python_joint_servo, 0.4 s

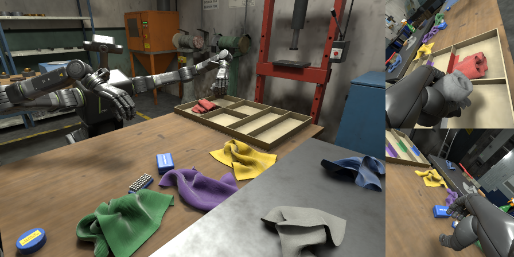R joints 138 51 -91 100 87 -61 30, 629 -172 967, 24 11 -97, 88 40 26, 45, tips 15 17 124, 21 77 125, 4 77 125, -13 78 122, -28 79 110. L joints 123 71 -73 55 119 -103 -65, 532 515 903, 4 -8 -100, -47 88 -9, 22, tips 15 -29 125, 21 -67 126, 4 -65 125, -13 -61 122, -28 -63 109. Torso joints 80. Base. Camera 1356 -553 1272, -64 65 -42, 72 70 -2
right.servo_j([2.410, 0.891, -1.581, 1.746, 1.516, -1.060, 0.529])
right.gripper.move(0.045)
right.move_thumb(0.015, 0.017, 0.124)
right.move_index(0.021, 0.077, 0.125)
right.move_middle(0.004, 0.077, 0.125)
right.move_ring(-0.013, 0.078, 0.122)
right.move_little(-0.028, 0.079, 0.110)
left.servo_j([2.148, 1.233, -1.281, 0.968, 2.073, -1.789, -1.134])
left.gripper.move(0.022)
left.move_thumb(0.015, -0.029, 0.125)
left.move_index(0.021, -0.067, 0.126)
left.move_middle(0.004, -0.065, 0.125)
left.move_ring(-0.013, -0.061, 0.122)
left.move_little(-0.028, -0.063, 0.109)
torso.move(0.080)
base.move(0.000, 0.000, 0.000)

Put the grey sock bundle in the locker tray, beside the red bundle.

right.move_little(-0.027, 0.079, 0.110)
left.servo_j([2.124, 1.217, -1.283, 0.852, 2.012, -1.807, -1.228])
left.gripper.move(0.020)
left.move_thumb(0.015, -0.031, 0.124)
left.move_index(0.021, -0.067, 0.125)
left.move_middle(0.004, -0.064, 0.125)
